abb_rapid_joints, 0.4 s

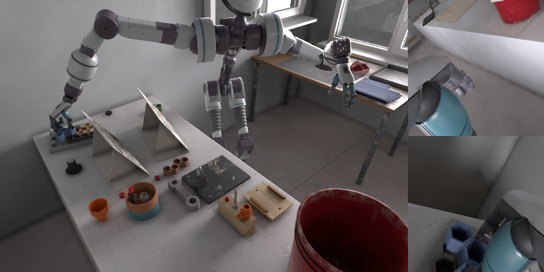R joints 24 109 -95 77 102 24 79, 102 -1042 96, 19 3 -98, 19 -98 0, 24, tips 22 27 153, 22 88 154, 9 56 79. L joints 9 61 36 139 62 -88 28, 490 437 317, 0 0 -100, -100 0 0, 119, tips 21 14 152, 30 -130 154, 6 -130 154. Torso joints 434. Base. Camera 1618 -494 1028, -79 15 -59, 21 98 -2
T_ROB_R: MoveAbsJ [24.3,109.3,-95.3,77.3,101.8,23.6,78.6], vmax, fine, tool0;
T_ROB_R: g_MoveTo 24.0;
T_ROB_R: Set_thumb [22.0,27.4,153.1];
T_ROB_R: Set_index [22.4,87.7,154.4];
T_ROB_R: Set_middle [8.7,55.9,78.6];
T_ROB_L: MoveAbsJ [9.0,60.9,36.0,139.3,62.3,-87.9,28.4], vmax, fine, tool0;
T_ROB_L: g_MoveTo 119.0;
T_ROB_L: Set_thumb [21.4,13.5,151.9];
T_ROB_L: Set_index [29.9,-129.6,153.6];
T_ROB_L: Set_middle [5.8,-130.1,154.5];
Set_torso [434.4];
Set_base [0.0,0.0,0.0];

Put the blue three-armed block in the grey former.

T_ROB_R: MoveAbsJ [24.4,108.2,-95.3,76.6,102.9,23.6,77.5], vmax, fine, tool0;
T_ROB_R: g_MoveTo 9.0;
T_ROB_R: Set_thumb [25.1,55.3,146.0];
T_ROB_R: Set_index [26.5,61.0,147.2];
T_ROB_R: Set_middle [8.8,56.0,78.5];
Set_base [0.1,0.1,0.0];
